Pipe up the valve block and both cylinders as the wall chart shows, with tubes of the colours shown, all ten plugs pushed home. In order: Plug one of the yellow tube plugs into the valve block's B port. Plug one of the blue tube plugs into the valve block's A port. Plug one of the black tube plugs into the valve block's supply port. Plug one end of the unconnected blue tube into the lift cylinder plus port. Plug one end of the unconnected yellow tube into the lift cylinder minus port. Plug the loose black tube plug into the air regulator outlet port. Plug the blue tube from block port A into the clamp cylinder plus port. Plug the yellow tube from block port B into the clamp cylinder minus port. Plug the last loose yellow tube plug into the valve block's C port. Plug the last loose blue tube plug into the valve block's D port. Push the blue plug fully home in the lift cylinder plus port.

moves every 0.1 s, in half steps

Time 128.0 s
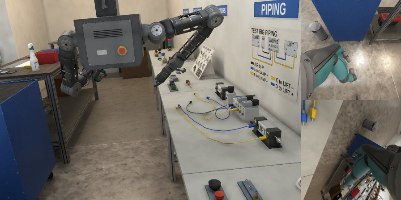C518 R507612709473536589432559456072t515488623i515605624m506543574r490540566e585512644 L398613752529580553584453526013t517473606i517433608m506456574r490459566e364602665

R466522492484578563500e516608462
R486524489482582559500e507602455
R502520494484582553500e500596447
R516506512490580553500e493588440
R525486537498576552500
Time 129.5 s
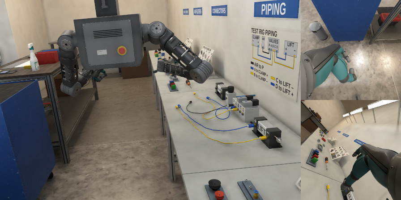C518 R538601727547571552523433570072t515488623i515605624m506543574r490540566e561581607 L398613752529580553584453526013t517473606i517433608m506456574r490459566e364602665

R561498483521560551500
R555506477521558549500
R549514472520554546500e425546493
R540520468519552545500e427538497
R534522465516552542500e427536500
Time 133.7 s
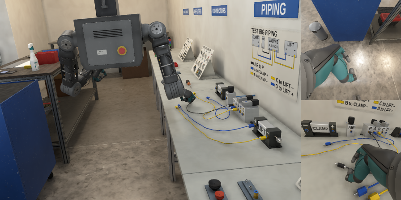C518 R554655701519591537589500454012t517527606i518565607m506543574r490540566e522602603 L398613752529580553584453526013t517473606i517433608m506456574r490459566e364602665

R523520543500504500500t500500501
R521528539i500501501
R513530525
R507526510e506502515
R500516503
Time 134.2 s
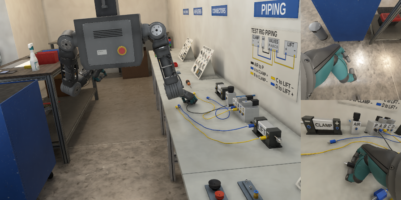C518 R558662708520591537588500453013t517527607i518567608m506544574r490540566e522604612 L398613752529580553584453526013t517473606i517433608m506456574r490459566e364602665

hold
hold
Rt500505500i500495500
hold
Ri500495500
Ri501495500
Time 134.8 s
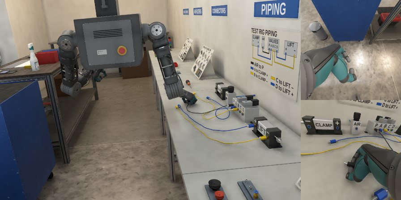C518 R558662708520591537588500453007t517531606i518563608m506544574r490540566e523604612 L398613752529580553584453526013t517473606i517433608m506456574r490459566e364602664

Ri500497500
Rt501500499i501496498
Rt501508495i502491494m500500497r500500497
Rt502515492i503485490
Rt501514493i502487492m500500497r500500497
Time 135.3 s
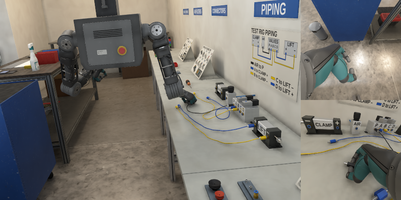C518 R558662708520591537588500453003t518533605i520558606m506544571r490540564e523604612 L398613752529580553584453526013t517473606i517433608m506456574r490459566e364602664

Rt501512495i500490496m500500497r500500497
Rt501510496i499492498m500500497r500500497
Rt501507497i501494499m500500497r500500497
Rt501508496i501493498m500500497r500500497
R501500498t502511494i502490496m500500497
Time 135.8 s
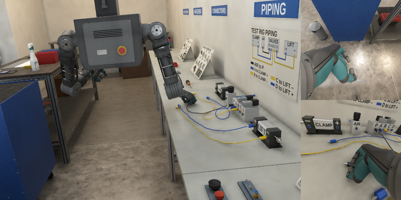C518 R558662708520591537588500453003t518533606i518559607m506544567r490540560e523604612 L398613752529580553584453526013t517473606i517433608m506456574r490459566e364602664

R500486500t501513493i502488494m500500497r500501497
R503468500500502500500t501512493i502489494m500500497
R504450501506512502500t501507496i501494497r500501498
R507438498509522504500m500501498r500501499e506500505
R511434496511530508500r500501499e518498509
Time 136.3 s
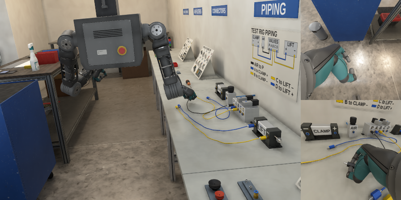C518 R558652708521590539584503446003t518533606i518559607m506544563r490542556e523604612 L398613752529580553584453526013t517473606i517433608m506456574r490459566e364602664

R520436493513534510500t501508496i501492497r500502499e507502513
R530448487516534509500t501510495i502491496
R537460481516534509500t501509495
R548476474513536510500t501507496i501493497
R556490470513536510500
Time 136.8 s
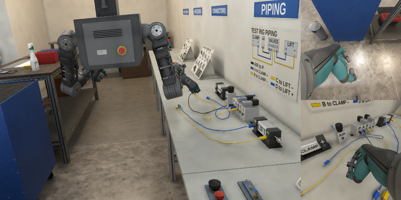C518 R567639703526587543562519424003t518533606i519559607m506545562r490544555e521605615 L398613752529580553584453526013t517473606i517433608m506456574r490459566e364602664

R555504467514534508500e489502502
R554510466514534508500t501508496e492502501
R554514466514534508500t501510494i502491495e490504507
R554516468516534509500t501507496i501493497e490504513
R556520470514536511500t501509495i502492496e494504518
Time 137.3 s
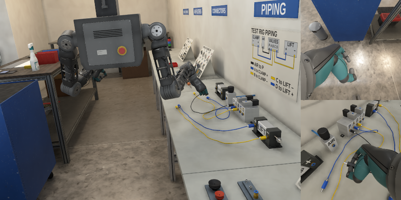C518 R582642695533583545533534412003t518534606i518559607m506545562r490544555e518606616 L398613752529580553584453526013t517473606i517433608m506456574r490459566e364602664

R558522474514536508500t501511494i502490495e499504524
R557524478514534508500t501512493i502488494
R555526481513532510500t502514492i502487493
R554528486508522506500t502516491i503485492
R554528491t502515492i503486493
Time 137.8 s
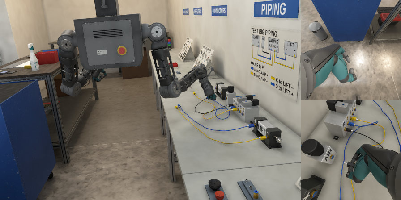C518 R598649689539581544504546411003t518534606i518558607m506545562r490544555e519607624 L398613752529580553584453526013t517473606i517433608m506456574r490459566e364602664

R545522494t502516491i503486492
R532514494500500500500t502516490i503485491
R516506499t502515491i503487492
Rt501510494i502491495e508498496
R500500500t501506497i501494498
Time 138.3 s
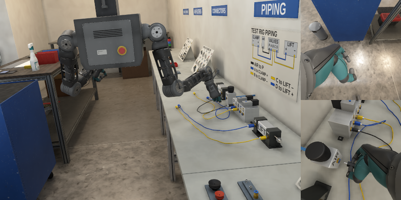C518 R605652689539581544503547412002t518534606i518558607m506545562r490544555e523607625 L398613752529580553584453526013t517473606i517433608m506456574r490459566e364602664

hold
hold
Ri501493497
R504498501
R513498503501502498500
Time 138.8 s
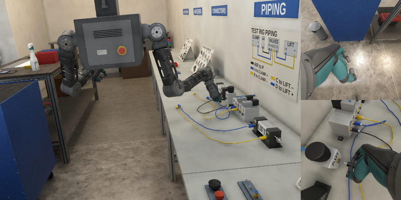C518 R605652688539581544503546412003t518534606i518559608m506545562r490544555e523606625 L398613752529580553584453526013t517473606i517433608m506456574r490459566e364602664

R518496503501504498500
R514496501500502500500
R510498500
hold
R502502501
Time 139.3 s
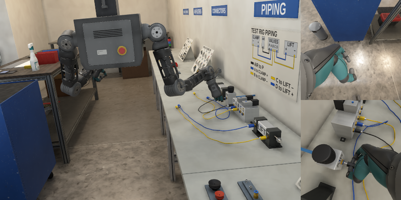C518 R609651689540581544502547412003t518534606i518559608m506545562r490544555e525606627 L398613752529580553584453526013t517473606i517433608m506456574r490459566e364602664

R502504501
R502506501
R502506501
R500504500
R500502500
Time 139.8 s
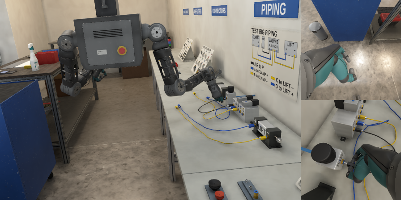C518 R609653689540581544502547412003t518534606i518559608m506545562r490544555e525606627 L398613752529580553584453526013t517473606i517433608m506456574r490459566e364602664

R503500500
R506496499
R506494499
Rt500508496i501491496
hold
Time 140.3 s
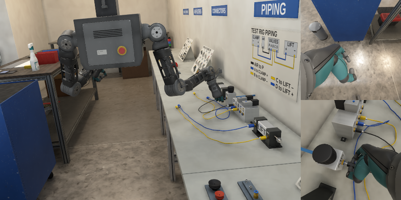C518 R609652689540581544502547412003t518534606i518559608m506545562r490544555e526606627 L398613752529580553584453526013t517473606i517433608m506456574r490459566e364602664

hold
R509498502
R515498504t501510495i502489495
R522496504t502512494i503488494
R524492505t502514493i503486493
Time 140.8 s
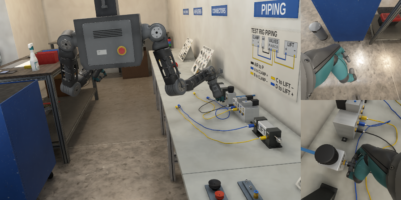C518 R611652689540581544502547412002t517534605i519559608m506545562r490544555e527606628 L398613752529580553584453526013t517473606i517433608m506456574r490459566e364602664

R522490504t503515492i503484491
R524488505t503516492i501482489
R526486505i504482489
R526486505
R525488504t504516491
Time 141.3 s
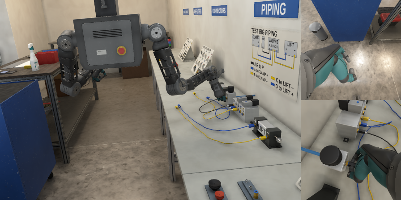C518 R613652689539581543501546411001t516536605i518559608m506545562r490544555e529605629 L397613752529580553584453526013t517473606i517433608m506456574r490459566e364602664

R523492503
hold
R519490502
R510494503
R503496502
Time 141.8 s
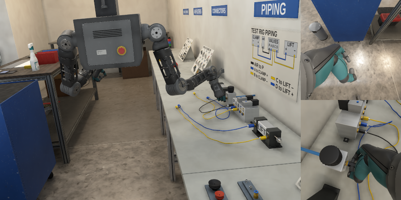C518 R613652689540581543502547412001t515536605i518559608m506545562r490544555e529605629 L397613752529580553584453526013t517473606i517433608m506456574r490459566e364602665

R497500500e499500492
R493502500
R493502500
R491502498t502514492i503483490
Rt502516490i504482488
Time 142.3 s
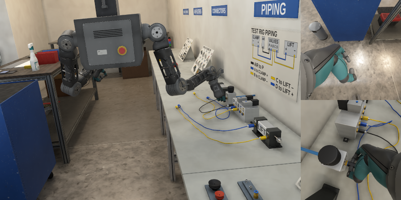C518 R612652689540580544502547412002t517535605i519559609m506545562r490544555e528606628 L398613752529580553584453526013t517473606i517433608m506456574r490459566e364602665

hold
hold
R496502499
R496500499t502513493i503486492
Rt501505498i501495498
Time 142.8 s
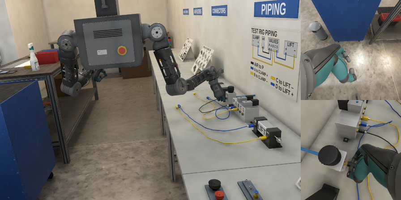C518 R612652689540580544502547412002t517535605i518559608m506545562r490544555e528606628 L398613752529580553584453526013t517473606i517433608m506456574r490459566e364602664

R496500499t500499500i500501500
Rt500497501i500503500
Rt500495500i500504499
Rt500493500i499507499m500499505r500498504
Rt500494500i499506499m500499506r500499505
Rt500498501i499503500m500500506r500499505
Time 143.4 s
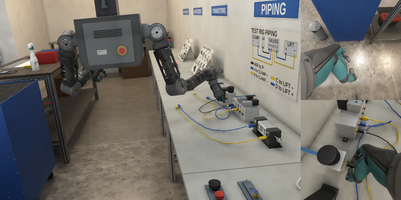C518 R612652689540581544502547412013t517527606i517567608m506544566r490542558e528606628 L398613752529580553584453526013t517473606i517433608m506456574r490459566e364602664

Rm500500506r500499506
Rt500501500m500500506
Rr500499504
Rr500499502
Rm500500502r500499502
R498498499
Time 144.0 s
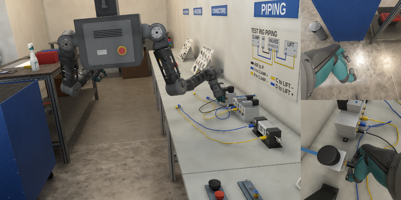C518 R612652689540581544502547412013t517528606i517567608m506544573r490540565e528606628 L398613752529580553584453526013t517473606i517433608m506456574r490459566e364602664

R492484491
R484468485500498500500
R480462487498490496500
R480464493496478495500
R484470501495470494500
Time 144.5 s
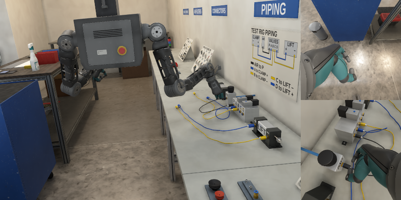C518 R608645686538580546510545412013t517528606i517567608m506543575r490540566e525606622 L398613752529580553584453526013t517473606i517433608m506456574r490459566e364602664

R488476503494466491500e507490455
R488480509494464491500e511488456
R486482512494464491500e511488463
R488484519494464491500
R489486522494464491500
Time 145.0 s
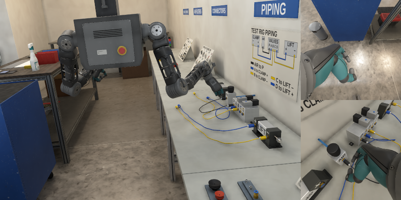C518 R604639689529580552542538418013t517528606i517567608m506543575r490540566e527603612 L398613752529580553584453526013t517473606i517433608m506456574r490459566e364602664

R490488523494464491500
R492490524494464491500
R493492522494464491500e524484475
R493494522494464491500e527482475
R493496525494464491500
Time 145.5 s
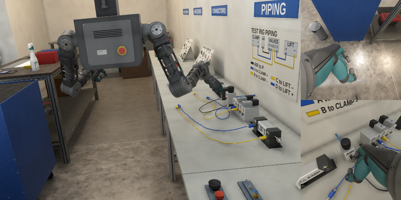C518 R601637695519581555568530433013t517528606i517567608m506543575r490540566e533599605 L398613752529580553584453526013t517473606i517433608m506456574r490459566e364602665

R494498528494464491500
R494500528494464491500
R493504525494466491500
R495508524494466491500e528480486
R495510524494464491500
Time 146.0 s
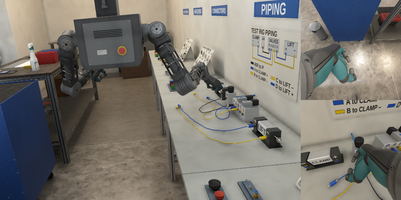C518 R599637702508583555588520457013t517528606i517567608m506543575r490540566e539595602 L398613752529580553584453526013t517473606i517433608m506456574r490459566e364602665

R496512522494464491500
R494516521493464492500
R495518519493464492500
R498520519494464491500e533474493
R498520519494464491500e535474494
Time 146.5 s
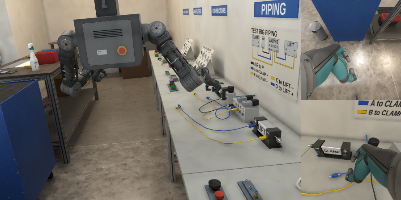C518 R598642708496587550599509492013t517528606i517567608m506543575r490540566e547589600 L398613752529580553584453526013t517473606i517433608m506456574r490459566e364602665

R498522516494464491500e534474498
R496524515494464491500e533474500
R497526513494466491500e533474503
R499528512494466491500
R500528510495470494500
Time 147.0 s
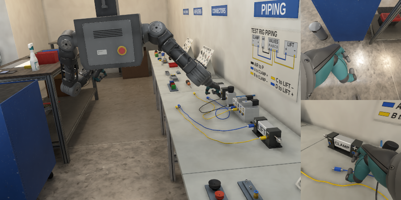C518 R597648712489590543598502521013t517528606i517567608m506543575r490540566e556582600 L398613752529580553584453526013t517473606i517433608m506456574r490459566e364602664

R498528509498482496500
R497528510
R496518505
R499506502
hold
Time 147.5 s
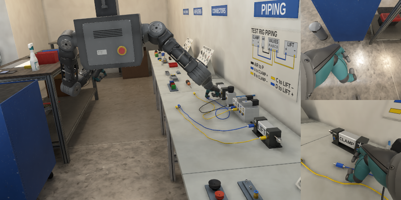C518 R596654714487590541595500532013t517528606i517567608m506543575r490540566e557583602 L398613752529580553584453526013t517473606i517433608m506456574r490459566e364602664

hold
R494504521499496502500
R488510542499492502500
R487518550500492500500
R486528542498494499500
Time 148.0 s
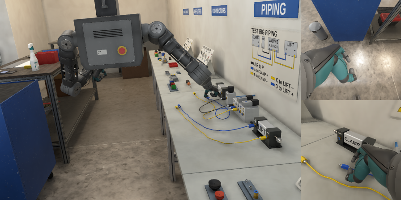C518 R594657721485591540593500536013t517528606i517567608m506543575r490540566e558585608 L398613753529580553584453526013t517473606i517433608m506456574r490459566e364602664

R489532524
R496526512e497510518
R498516503
hold
R498504499
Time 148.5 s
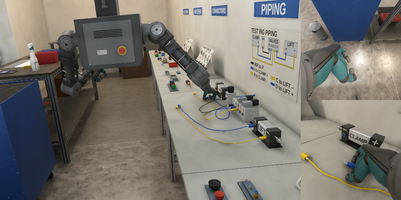C518 R593662724485591539593500537013t517527606i517567608m506543574r490540566e557587613 L398613752529580553584453526013t517473606i517433608m506456574r490459566e364602665

Rt501505500i501495500
hold
Ri501495500
Rt500501500i501495500
Rt499497500i500495500
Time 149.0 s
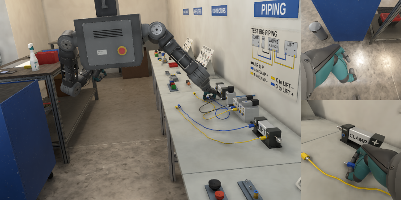C518 R593662724485591539593500537006t518531606i518561608m506543574r490540566e557587613 L398613752529580553584453526013t517473606i517433608m506456574r490459566e364602665

Rt500498500i500499500
Rt501507497i501493496m500500499r500500498
Rt502515494i503487492m500500497r500500497
Rt502519491i503483489m500500497
Rt502518491m500500497r500500497
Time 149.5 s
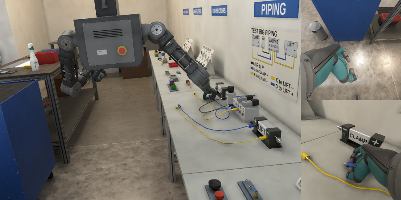C518 R593662724485591539593500537003t518532606i522557606m506544571r490540563e557587613 L398613752529580553584453526013t517473606i517433608m506456574r490459566e364602665

Rt502518491i499485492m500500497r500500497
Rm500500497
Rt502518490i502484491m500500497r500500497
R501498498m500500497
R501484498m500500497r500501497
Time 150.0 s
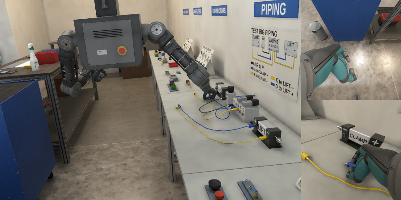C518 R593661724485591539593500537002t517533606i518558607m506544567r490540559e557587613 L398613752529580553584453526013t517473606i517433608m506456574r490459566e364602665

R501470498502504501500
R501468498504516505500m500500497r500501498
R500476497504528508500t502513493i503487493r500501498
R498480499506534509500t501508496i501492496m500501498
R498482499506536509500r500501499e465528506
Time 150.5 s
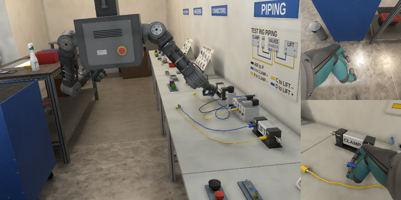C518 R593654724488589545598505517003t517533607i518558607m506544563r490542556e553590611 L398613752529580553584453526013t517473606i517433608m506456574r490459566e364602665

R500482497506538509500m500501499r500502499e464528511
R498482499506538509500e465528513
R498484499506536509500i502491496
R501484498506536509500
R504484498506536509500
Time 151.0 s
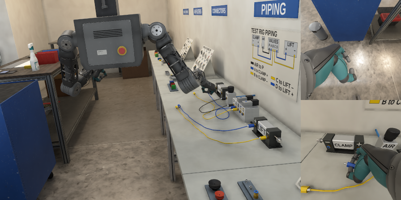C518 R593649723497585552598514483004t517533607i519558607m506545562r490544555e544597615 L398613752529580553584453526013t517473606i517433608m506456574r490459566e364602665

R501484498506536509500i501492496
R500484500504538508500
R501484498504538508500e477516530
R501484498506536509500t502510494i502491495
R502484497506536509500t501508495i501492496
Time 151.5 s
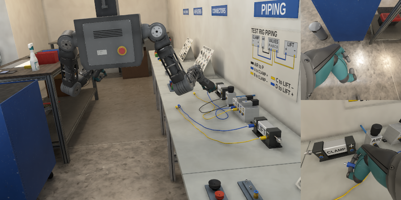C518 R594645723508583556585524452003t517533607i519558607m506545562r490544555e536602622 L398613752529580553584453526013t517473606i517433608m506456574r490459566e364602665

R499484494506536509500
R499488492506536509500
R497496488506536509500
R498504486506538509500e478508526
R498510489506538509500e481506528
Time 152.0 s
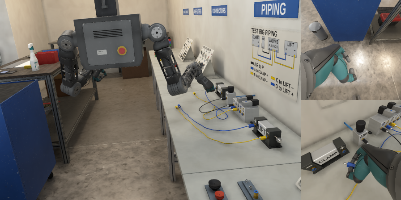C518 R594643720519581556564533431003t517533607i518558607m506545562r490544555e529605630 L398613752529580553584453526013t517473606i517433608m506456574r490459566e364602665

R503512492506536509500
R505514494506536509500
R506514495504536508500
R508514499503536510500
R513512500506538509500
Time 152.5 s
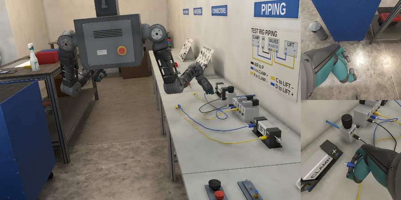C518 R596647719531581550531541414003t517533607i518558607m506545562r490544555e525606639 L398613752529580553584453526013t517473606i517433608m506456574r490459566e364602664

R513512500506538509500
R511514498506536509500
R517514501504532508500e507492533
R522514501504524505500
R527512501502512504500
